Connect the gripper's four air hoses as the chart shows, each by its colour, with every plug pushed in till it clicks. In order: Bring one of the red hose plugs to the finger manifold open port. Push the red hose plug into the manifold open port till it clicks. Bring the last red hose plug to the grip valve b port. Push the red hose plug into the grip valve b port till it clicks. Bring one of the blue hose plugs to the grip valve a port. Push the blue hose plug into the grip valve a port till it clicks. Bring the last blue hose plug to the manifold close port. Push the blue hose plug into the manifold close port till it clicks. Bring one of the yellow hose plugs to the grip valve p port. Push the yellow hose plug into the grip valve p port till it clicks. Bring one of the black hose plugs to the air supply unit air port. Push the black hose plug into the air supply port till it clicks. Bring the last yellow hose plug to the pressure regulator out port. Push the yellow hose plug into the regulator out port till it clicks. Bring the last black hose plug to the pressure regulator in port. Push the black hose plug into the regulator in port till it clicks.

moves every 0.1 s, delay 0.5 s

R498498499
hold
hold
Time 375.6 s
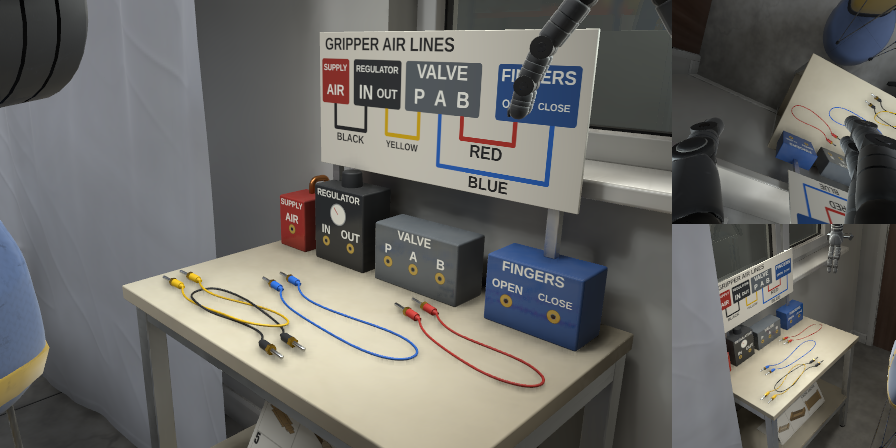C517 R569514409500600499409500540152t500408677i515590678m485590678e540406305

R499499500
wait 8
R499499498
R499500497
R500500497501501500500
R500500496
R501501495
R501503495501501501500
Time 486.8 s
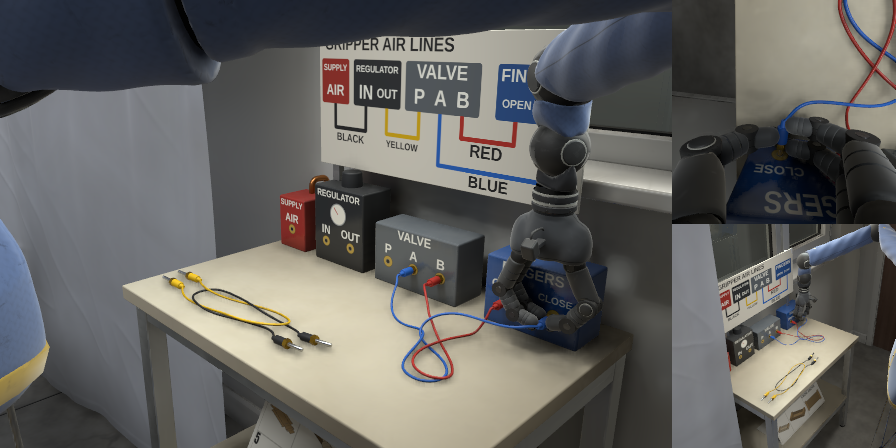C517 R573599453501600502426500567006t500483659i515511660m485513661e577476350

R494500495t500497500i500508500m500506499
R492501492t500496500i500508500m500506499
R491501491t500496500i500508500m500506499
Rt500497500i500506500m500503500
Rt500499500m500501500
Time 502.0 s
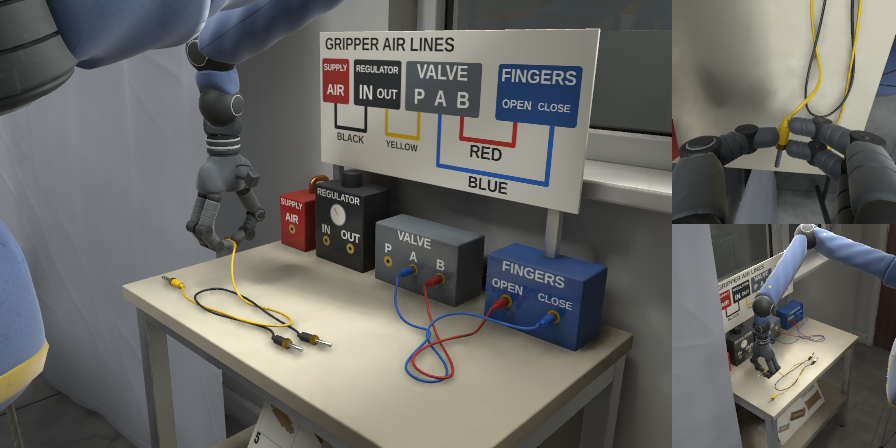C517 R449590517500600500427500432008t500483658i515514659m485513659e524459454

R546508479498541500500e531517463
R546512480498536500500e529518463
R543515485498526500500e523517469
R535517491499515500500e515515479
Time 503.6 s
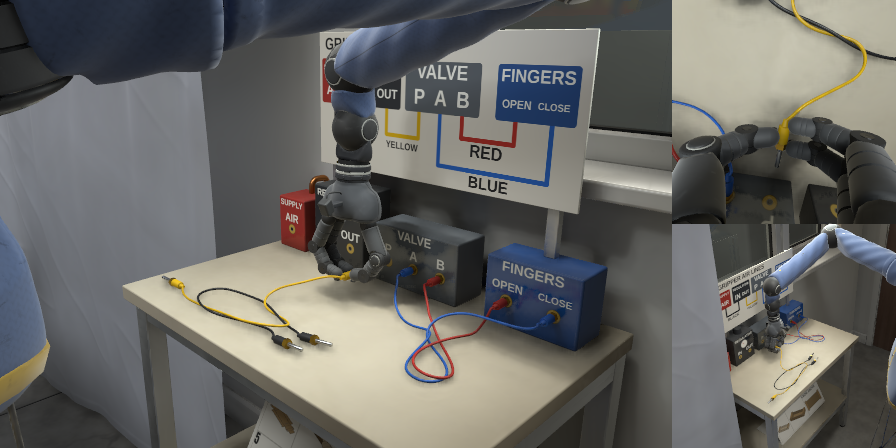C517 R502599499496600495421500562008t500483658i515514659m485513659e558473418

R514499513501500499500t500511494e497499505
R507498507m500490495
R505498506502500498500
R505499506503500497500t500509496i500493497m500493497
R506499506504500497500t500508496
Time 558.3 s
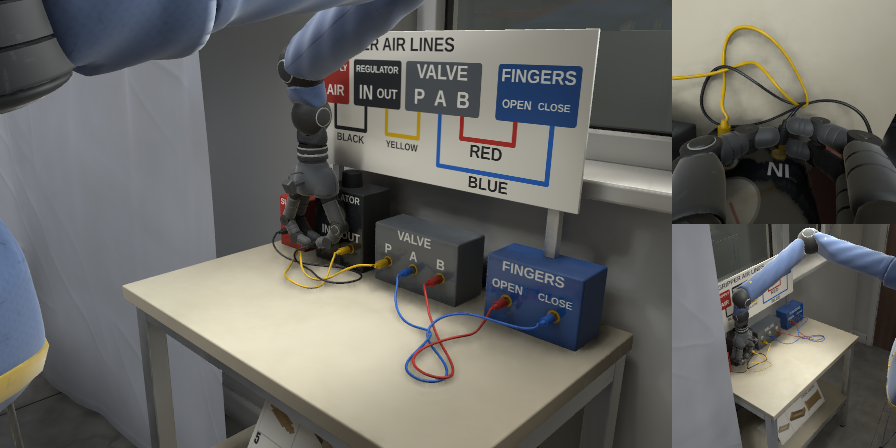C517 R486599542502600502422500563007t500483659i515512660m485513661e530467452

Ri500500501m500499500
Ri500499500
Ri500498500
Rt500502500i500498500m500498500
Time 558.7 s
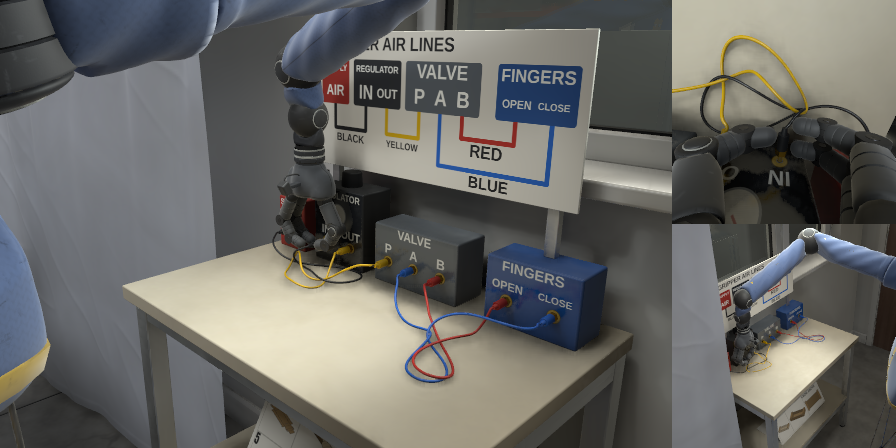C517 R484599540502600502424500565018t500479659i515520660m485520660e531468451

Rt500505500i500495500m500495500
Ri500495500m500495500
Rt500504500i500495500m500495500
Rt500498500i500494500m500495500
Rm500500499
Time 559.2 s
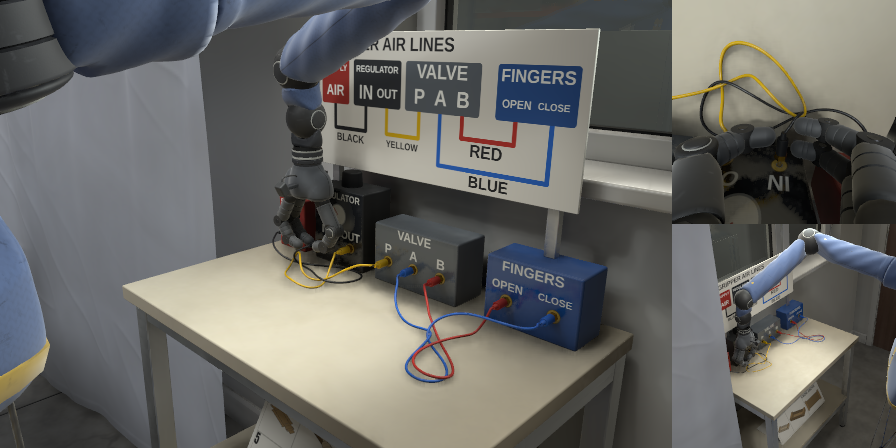C517 R484600540502600502425500566019t500479659i515520660m485519660e531468451

Ri500494499m500500499
Ri500493499
Ri500493499
Ri500493499
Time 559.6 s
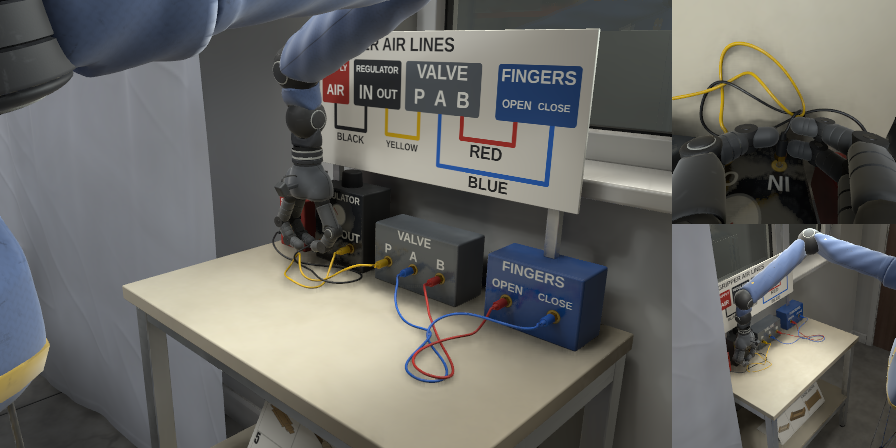C517 R484600539502600502425500566011t500483659i515517661m485515661e531468451

Ri500493498
Rt500504499i500496497m500498499
Rt500508497i500494496m500495498
Rt500511495i500491494m500492497
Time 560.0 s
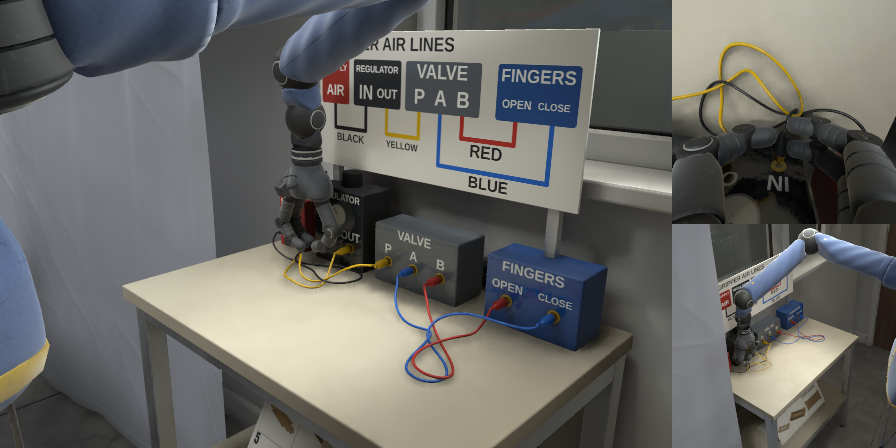C517 R483600540502600502425500566011t500480659i515512662m485514660e531468451

Rt500510495m500492497
Ri500491495
R499498499t500509495
hold
R500498500m500492496
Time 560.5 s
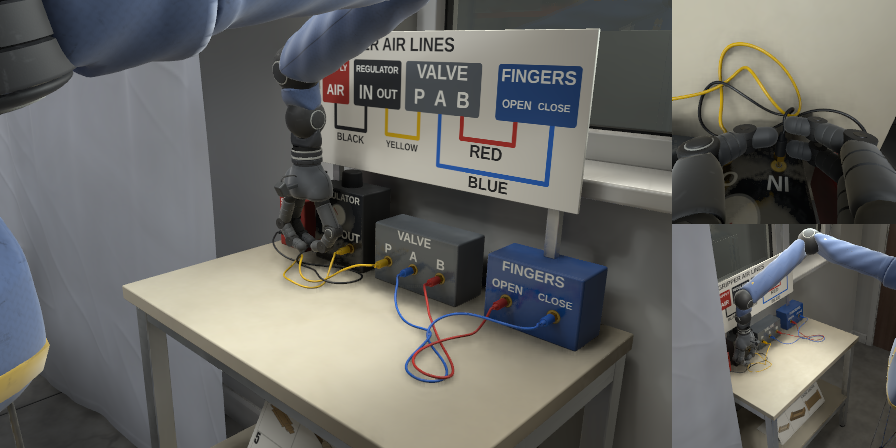C517 R483600540502600502425500566007t500482658i515509661m485513659e531468451

R501498502
R503498504e496501504
R505499506e496501504
R507499507e496501504
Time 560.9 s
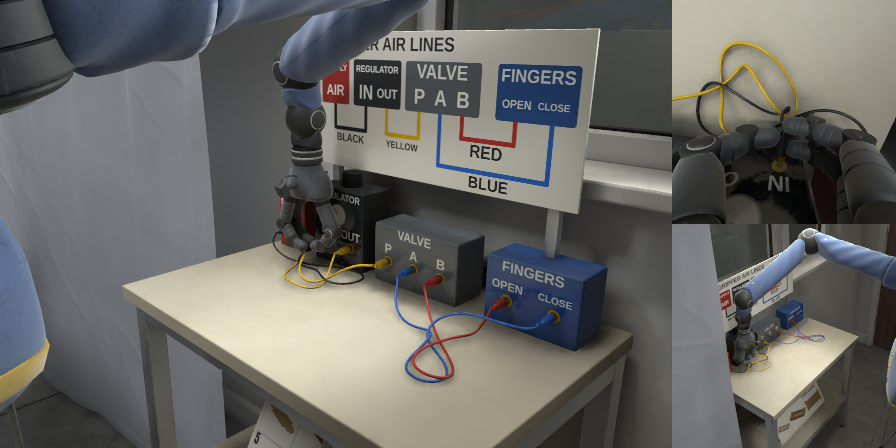C517 R484600539502600502425500566004t500484658i515507660m485513660e531468451

R509498508e497502503
R509498508
R507498506
hold
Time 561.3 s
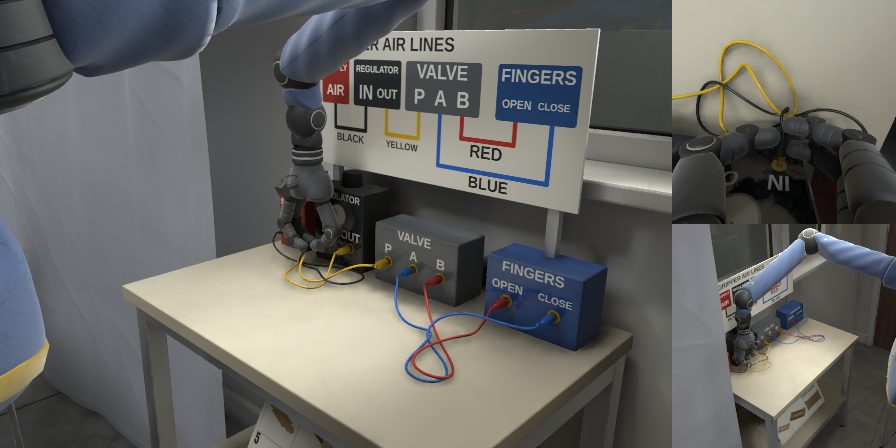C517 R484600540502600502425500566004t500484657i515507660m485513660e530468451

R503498503
R501498501
R500498500
R499498499
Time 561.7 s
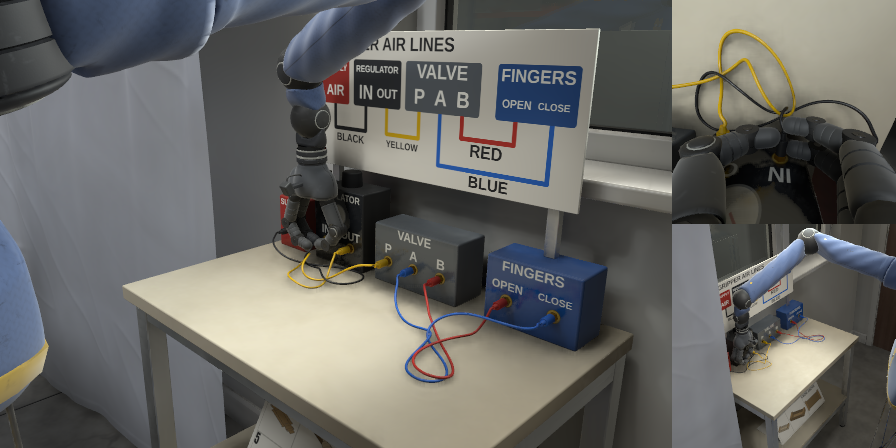C517 R486600542502600502425500566004t500484657i515507660m485513660e530468452

R498498498
hold
hold
R499498499t500508497m500492497
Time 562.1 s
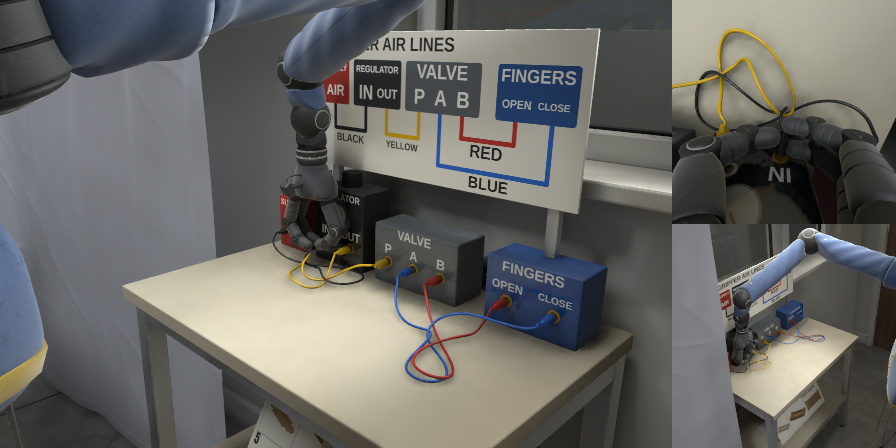C517 R486600542502600503425500566004t500484657i515507660m485513660e530468452

Rt500500499i500502498m500500499
Rt500489501i500517500m500512500
R499498500t500482501i500519499m500518500
Rt500483501i500522499m500518500
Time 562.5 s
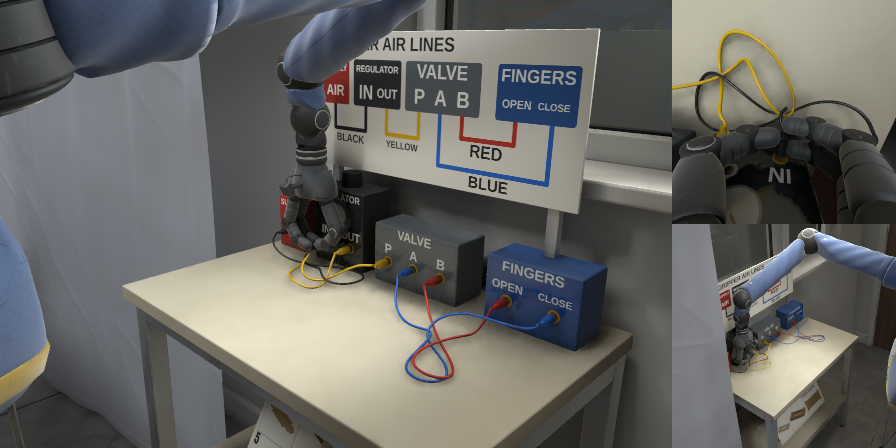C517 R486600542502600502425500566004t500484657i515507660m485513660e530467451

Rt500490501i500514500m500511500
R499499499t500497500i500507500m500504500
Rt500498501
R498498497t500498501
R493494492t500497502
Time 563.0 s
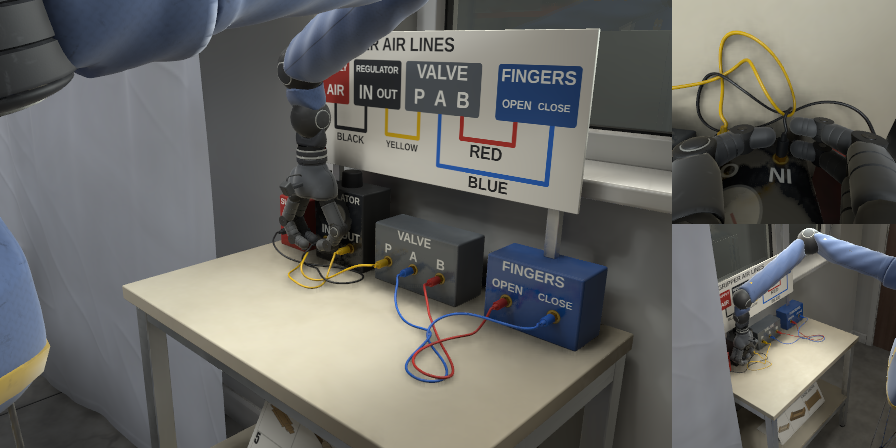C517 R486600542502600502425500566023t500475658i515519660m485522660e530467451

R490486485
R491472479
R495461476t500500499e511477483
R503454473499500500500t500501499e513472478
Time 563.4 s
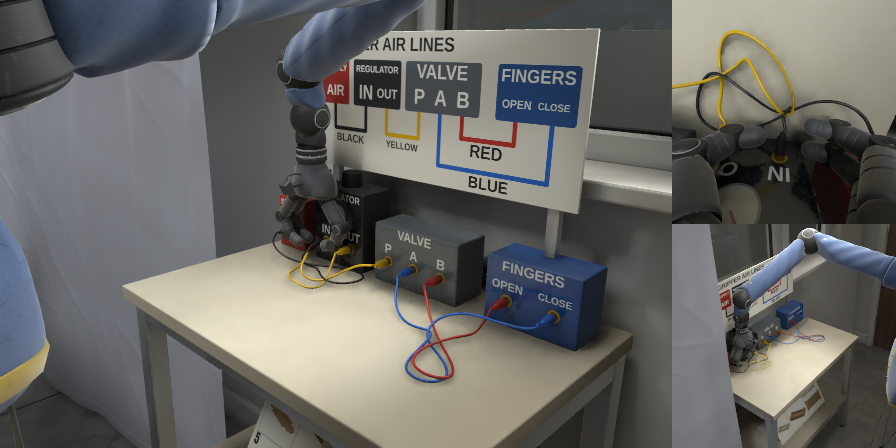C517 R485599542502600502425500566042t500468658i515532660m485533660e530467452

R509454471e516474473
R517457470498500501500e520478468
R523460469e521480465
R527463468e522483463
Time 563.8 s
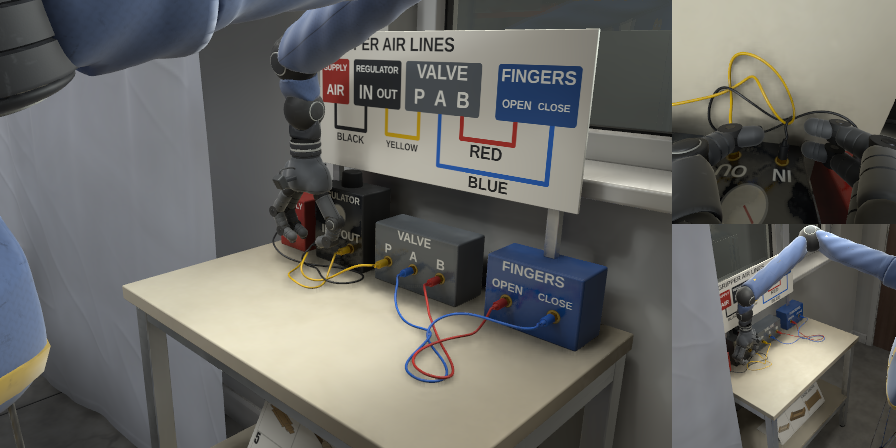C517 R483594536502600503425500566045t500465660i515532660m485533660e533464448

R530466467498500501500e521484462
R532469467e520486461
R533473468e519490461
R531477471e514486464
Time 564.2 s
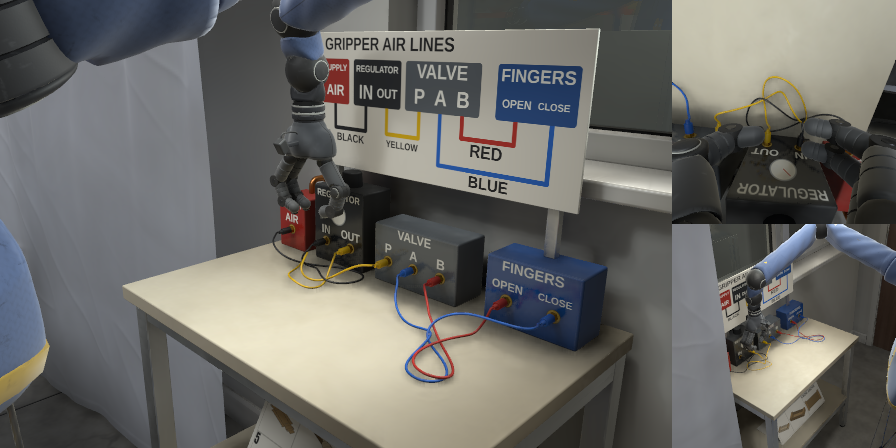C517 R487575524502600502425500566044t500466659i515532660m485533660e540452436

R527481475e506479470
R520486482e503484479
R513491488
R506495494
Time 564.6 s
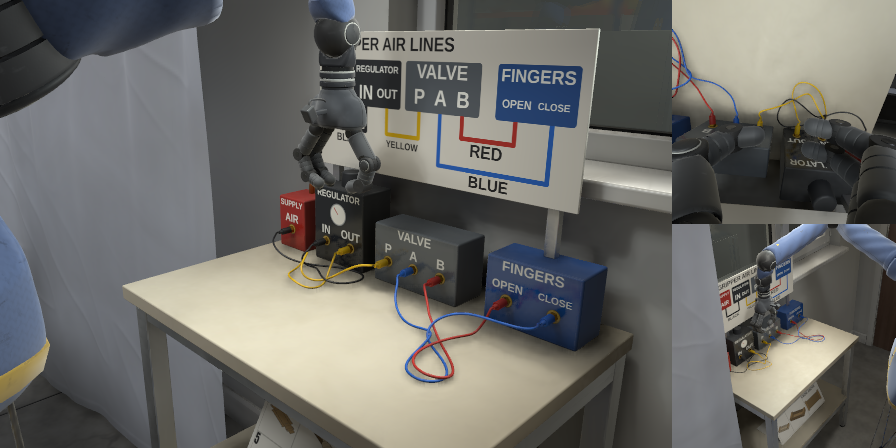C517 R500561511500600501425499566044t500466659i515532660m485533660e550444418

hold
hold
R498499499
hold
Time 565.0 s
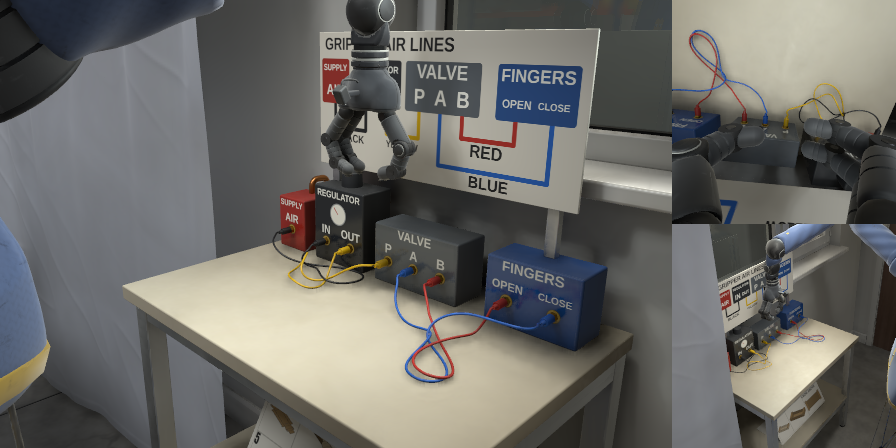C517 R512553500500600501425499566044t500466659i515532660m485533660e554436404

hold
hold
hold
hold
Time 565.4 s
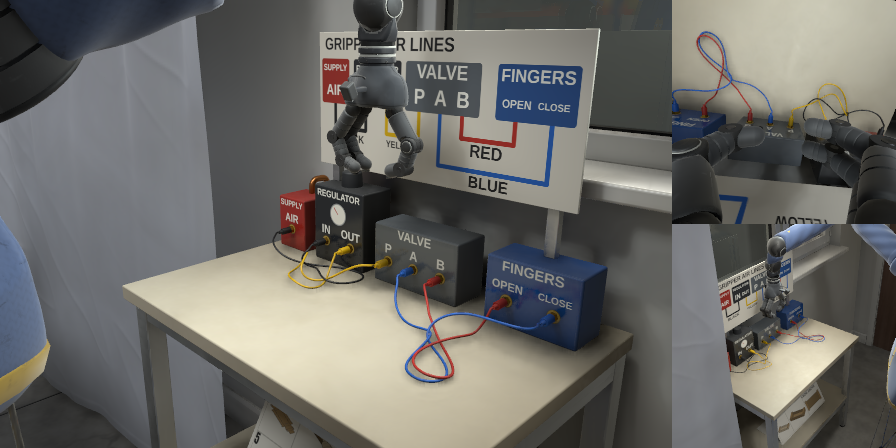C517 R514552499500600501425500566044t500466659i515532660m485533660e555436402

hold
hold
hold
hold
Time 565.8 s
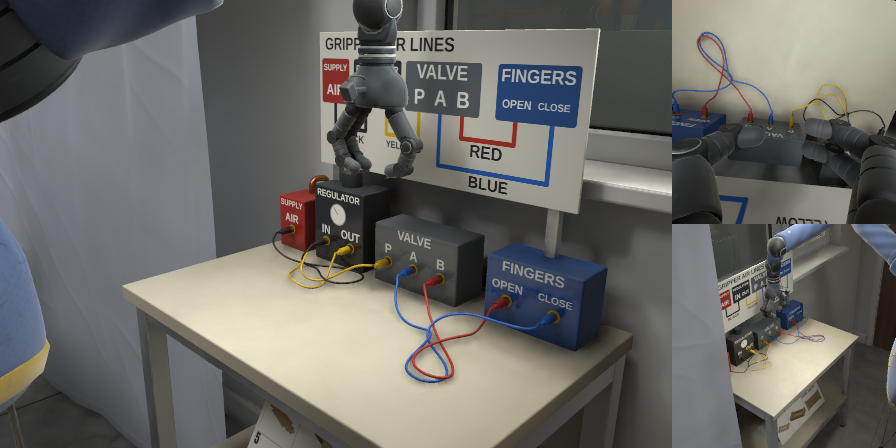C517 R514552499500600500425500566044t500466659i515532660m485533660e555436402

hold
hold
hold
hold
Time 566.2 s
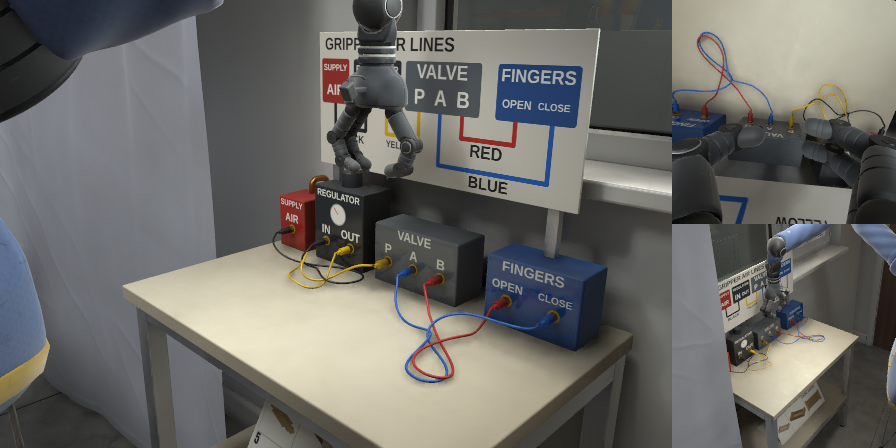C517 R513552499500600500425500566044t500466659i515532660m485533660e555436402

done
